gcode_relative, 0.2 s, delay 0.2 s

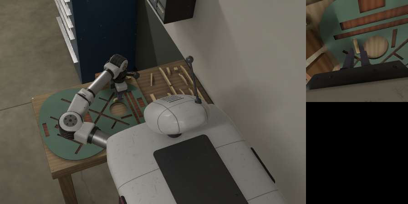R 704 -13 39, 0 0 -100, -100 1 0, 18. Base. Camera -342 364 1404, 54 -30 -78, -40 -91 7

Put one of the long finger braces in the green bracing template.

G91 G1 X0.6 Y-1.3 Z7.2 A0.0 B0.0 C0.5 S17.7
